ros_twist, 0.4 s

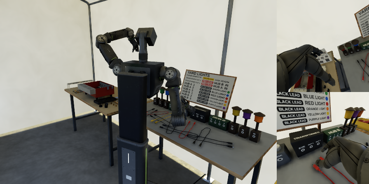R 440 -276 932, 58 17 -80, 28 -96 -1, 18, tips 13 18 105, 13 61 106, 5 37 62, -8 34 56, -18 33 50. L 480 306 1446, 0 0 -100, -100 0 0, 81, tips 13 10 103, 18 -89 104, 3 -90 105, -11 -90 102, -24 -88 86. Base. Camera -1125 -606 1570, 84 46 -28, 48 -88 0

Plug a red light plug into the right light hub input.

right_twist: {linear: {x: 0.030, y: 0.014, z: -0.072}, angular: {x: 0.00, y: 0.00, z: -0.47}}
right_gripper: {position: 0.018}
right_thumb: {thumb_x: 0.000, thumb_y: 0.000, thumb_z: 0.000}
right_index: {index_x: 0.000, index_y: 0.000, index_z: 0.000}
right_middle: {middle_x: 0.000, middle_y: 0.000, middle_z: 0.000}
right_ring: {ring_x: 0.000, ring_y: 0.000, ring_z: 0.000}
right_little: {little_x: 0.000, little_y: 0.000, little_z: 0.000}
left_twist: {linear: {x: 0.000, y: 0.001, z: 0.000}, angular: {x: 0.00, y: 0.00, z: 0.00}}
left_gripper: {position: 0.081}
left_thumb: {thumb_x: 0.000, thumb_y: 0.000, thumb_z: 0.000}
left_index: {index_x: 0.000, index_y: 0.000, index_z: 0.000}
left_middle: {middle_x: 0.000, middle_y: 0.000, middle_z: 0.000}
left_ring: {ring_x: 0.000, ring_y: 0.000, ring_z: 0.000}
left_little: {little_x: 0.000, little_y: 0.000, little_z: 0.000}
cmd_vel: {linear: {x: 0.000, y: 0.000}, angular: {z: 0.000}}
